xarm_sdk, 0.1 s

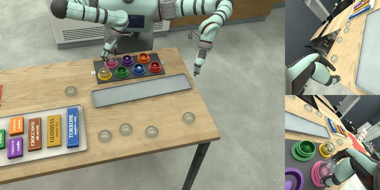R 431 -79 860, 0 0 -100, 77 -64 0, 53, tips 13 6 105, 18 72 105, 3 72 105. L 596 338 933, 0 0 -100, -97 26 0, 8, tips 13 -25 105, 13 -54 106, 5 -37 62. Base. Camera 1514 69 1822, -65 2 -76, -1 100 3
right.set_servo_cartesian([431.0, -78.5, 860.0, -179.9, -0.1, 50.1])
right.set_gripper_position(560)
right.move_thumb(12.8, 6.1, 104.9)
right.move_index(18.1, 71.8, 105.2)
right.move_middle(3.1, 71.8, 105.3)
left.set_servo_cartesian([596.4, 338.5, 932.6, -179.8, -0.1, -105.0])
left.set_gripper_position(84)
left.move_thumb(13.0, -24.7, 104.7)
left.move_index(12.9, -54.1, 105.7)
left.move_middle(5.1, -36.6, 62.2)
base.move(0.0, 0.0, 0.0)

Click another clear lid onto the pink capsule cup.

right.set_servo_cartesian([430.7, -77.2, 856.6, -179.9, -0.1, 50.1])
right.set_gripper_position(404)
right.move_thumb(13.2, 17.6, 104.5)
right.move_index(17.1, 65.2, 104.6)
right.move_middle(3.5, 68.2, 104.8)
left.set_servo_cartesian([596.5, 338.4, 932.5, -179.8, -0.1, -105.0])
left.set_gripper_position(90)
left.move_thumb(12.9, -24.6, 104.7)
left.move_index(12.6, -54.4, 105.6)
left.move_middle(5.1, -36.7, 61.9)
